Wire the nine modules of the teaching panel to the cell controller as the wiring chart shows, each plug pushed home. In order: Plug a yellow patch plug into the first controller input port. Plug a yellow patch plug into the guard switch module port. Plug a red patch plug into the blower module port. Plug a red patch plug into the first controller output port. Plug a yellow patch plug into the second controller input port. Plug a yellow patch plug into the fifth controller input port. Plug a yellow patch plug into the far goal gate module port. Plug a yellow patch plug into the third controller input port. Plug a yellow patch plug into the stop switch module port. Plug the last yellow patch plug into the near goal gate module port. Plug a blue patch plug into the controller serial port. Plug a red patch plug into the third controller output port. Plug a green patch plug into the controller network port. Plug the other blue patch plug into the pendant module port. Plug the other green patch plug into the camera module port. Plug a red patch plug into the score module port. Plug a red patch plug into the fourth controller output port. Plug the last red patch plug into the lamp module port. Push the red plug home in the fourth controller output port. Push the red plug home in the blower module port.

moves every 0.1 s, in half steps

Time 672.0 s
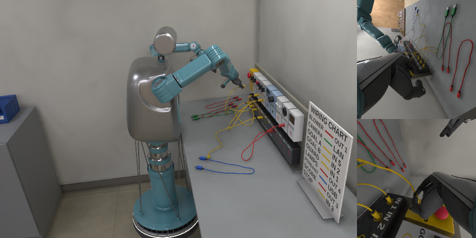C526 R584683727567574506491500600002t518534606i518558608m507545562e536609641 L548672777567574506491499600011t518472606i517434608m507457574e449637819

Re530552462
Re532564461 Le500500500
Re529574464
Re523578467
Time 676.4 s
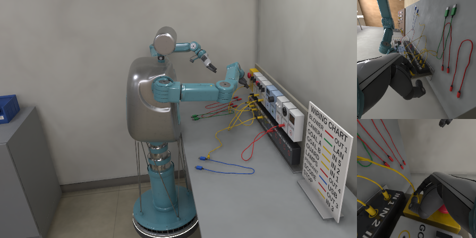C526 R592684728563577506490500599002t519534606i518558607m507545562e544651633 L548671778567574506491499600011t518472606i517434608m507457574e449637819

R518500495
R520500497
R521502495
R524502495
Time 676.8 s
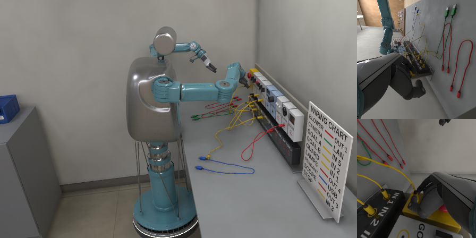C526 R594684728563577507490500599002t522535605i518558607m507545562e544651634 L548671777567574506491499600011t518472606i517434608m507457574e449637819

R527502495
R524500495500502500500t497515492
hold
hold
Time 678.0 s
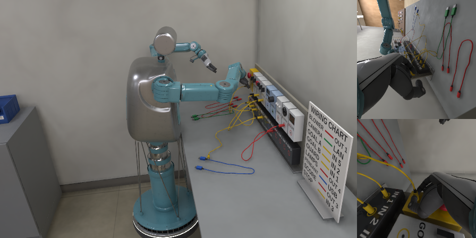C526 R595684728563577507490500600001t521535605i518558608m507545562e544651634 L548671777567574506491499600011t518472606i517434608m507457574e449637819

hold
R507506498
R510504498t499514492
R513504498
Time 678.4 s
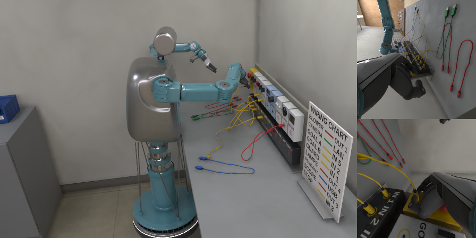C526 R595684728563577507490500600001t521535605i518558608m507545562e544652634 L548671777567574506491499600011t518472606i517434608m507457574e449637819

R516504498
R518504498
hold
hold
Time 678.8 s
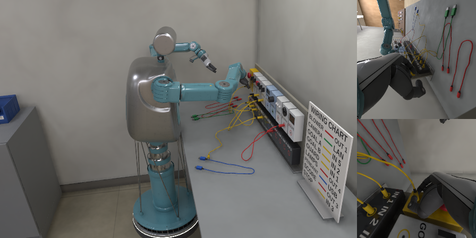C526 R595684728563577507490500599001t522535605i519557607m507545562e544652635 L548671777567574506491499600011t518472606i517434608m507457574e449637819

R517504497
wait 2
R520504497
hold
R523504497
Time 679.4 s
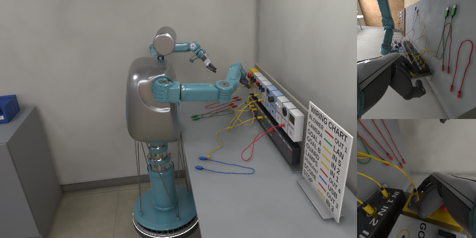C526 R595684728563577507490500599001t522535605i519557607m507545562e544652635 L548671777567574506491499600011t518472606i517434608m507457574e449637819

hold
hold
hold
R521502495
R524502495
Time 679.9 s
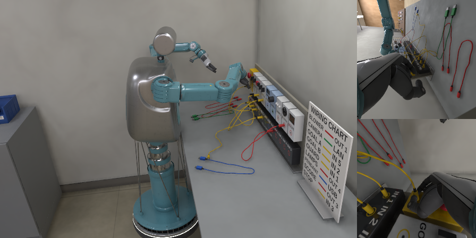C526 R595684728563577507489500599001t523535604i519557606m507545562e544652635 L548671777567574506491499600011t518472606i517434608m507457574e449637819

R525502494
R525502494
hold
hold
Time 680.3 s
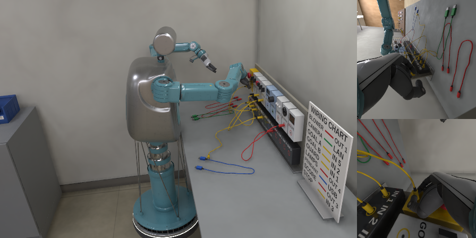C526 R596685728563577507489500599001t523535604i519557607m507545562e544652635 L548671777567574506491499600011t518472606i517434608m507457574e449637819

R517502497
R511500497500502500500t498510496i502490495
R507500498500500500500t499504499i501496499
R506502500t500499500i500500499
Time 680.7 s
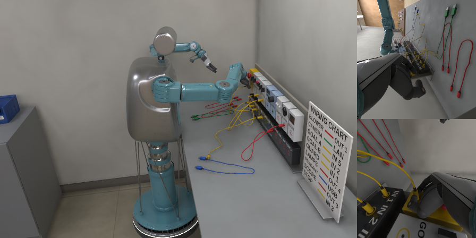C526 R596684728563577507489500599001t523535604i519558607m507545562e544652635 L548671777567574506491499600011t518472606i517434608m507457574e449637819

R506502500t500498500i500501499
Rt500498501i499502499
Rt500497500i500503500
hold
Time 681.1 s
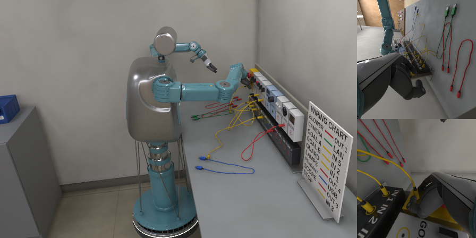C526 R597685728563577507490500599005t523532605i518560606m507545562e544652635 L548672777567574506491499600011t518472606i517434608m507457574e449637819

Rt500498500
Rt499499500i500502500m500500502
Rt497500501i499502501m500499506
Rt496500501i499502501m500498507
R496500499t496499502m500498508
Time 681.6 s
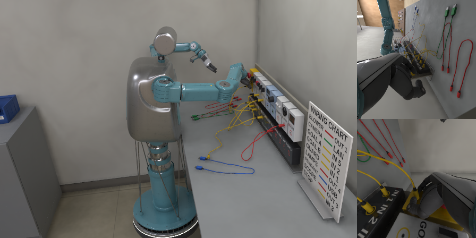C526 R597685728563577507490500599007t521531605i518563607m507543567e544652635 L548672777567574506491499600011t518472606i517434608m507457574e449637819

R477500498500500497500m500500506
R462502494501502493500t498502501i500498501m500501505
R463502492501502493500t499505500i501496500
R474502495501502496500i500495500e502498486
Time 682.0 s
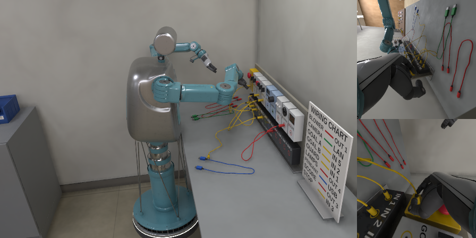C526 R590685727566575507490499600006t518532607i518562608m507543574e544653631 L548671777567574506491499600011t518472606i517434608m507457574e449637819

R487500499i501495500e503494494
Rt500502500i501495500
R500500500i501495500
Rt500502500i500495500
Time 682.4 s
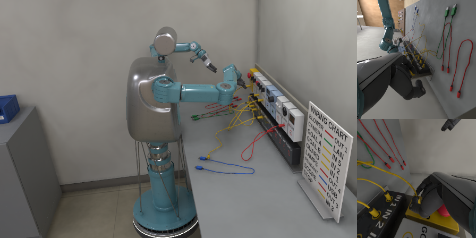C526 R589685727567574507491499600000t518536606i519556608m507544574e544653630 L548672777567574506491499600011t518472606i517434608m507457574e449637819

Rt500502500i500495500
R503500500t500501499i500497499
R506500500t501508495i502491494m500500498
R507498498t502515491i503486490m500500497
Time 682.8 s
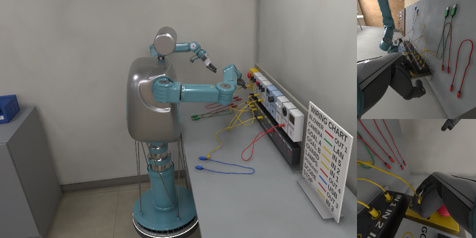C526 R589685727567574507491499600000t518536606i519553608m507544574e544653630 L548671777567574506491499600011t518472606i517434608m507457574e449637819

R510498498t502516491i504485490m500500497
R513498498i503486491m500500497
R516498498499500499500m500500497
R520498497m500500497
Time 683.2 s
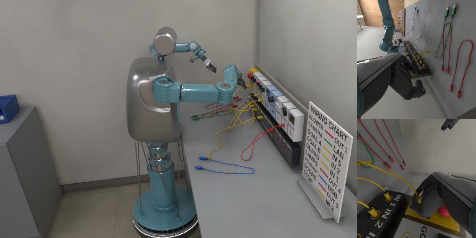C526 R590684727566574507490500600000t518538605i519552606m507544570e544652631 L548671777567574506491499600011t518472606i517434608m507457574e449637819

R523498497m500500497
R525498497
R528498496m500500497
R531498496
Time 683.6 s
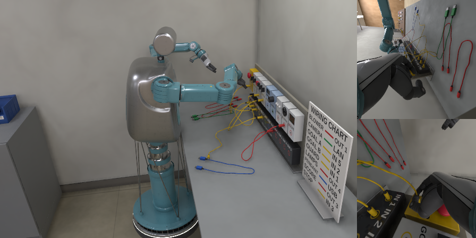C526 R590685727566574507490500599000t519538604i519552605m507544567e544652631 L548671777567574506491499600011t518472606i517434608m507457574e449637819

Rm500500497
hold
hold
Rm500501498
R530498495
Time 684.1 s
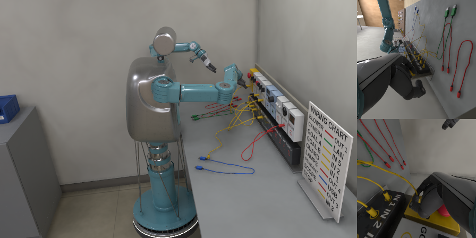C526 R590685728567574507490500599000t519538603i520551605m507544563e544652632 L548671777567574506491499600011t518472606i517434608m507457574e449637819

R532498495
R535498495
R538498495
R539498493
